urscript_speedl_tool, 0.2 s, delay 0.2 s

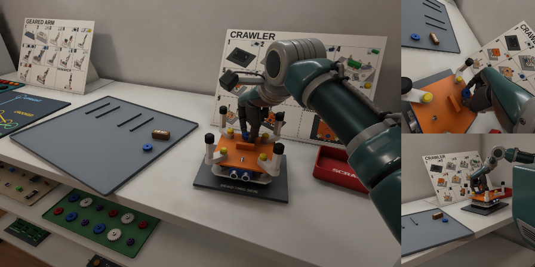R 108 298 476, 1 100 0, -24 0 97, 10, tips 14 29 124, 15 64 125, 6 43 69, -10 40 61, -21 40 55. Camera 377, -1 53 85, 100 1 0

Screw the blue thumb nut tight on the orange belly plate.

speedl(in_tool([-0.005, -0.002, 0.001, 0.00, 0.01, 1.98]), a=5)
rq_move(255)
set_thumb([0.000, 0.000, 0.000])
set_index([0.000, 0.000, 0.000])
set_middle([0.000, 0.000, -0.009])
set_ring([0.000, 0.005, -0.007])
set_little([0.000, 0.001, -0.005])
